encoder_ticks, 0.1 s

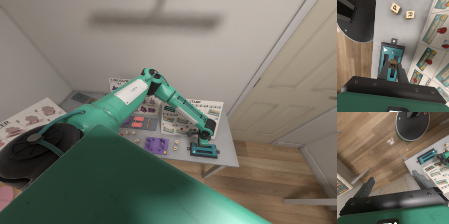R joints 49 77 -25 126 -82 115 -134, 407 -412 494, 0 0 -100, 0 100 0, 110. L joints 77 12 -119 93 74 -60 21, 483 -1 104, -1 0 -100, 92 39 -1, 23. Torso joints 837. Base. Head 29 52. Camera 122 34 822, 54 30 -78, 48 -88 0
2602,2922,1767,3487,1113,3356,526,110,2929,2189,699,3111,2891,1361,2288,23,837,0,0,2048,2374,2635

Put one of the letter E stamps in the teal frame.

2599,2925,1767,3488,1112,3351,525,110,2912,2165,694,3049,2897,1379,2246,0,839,0,0,2048,2374,2635
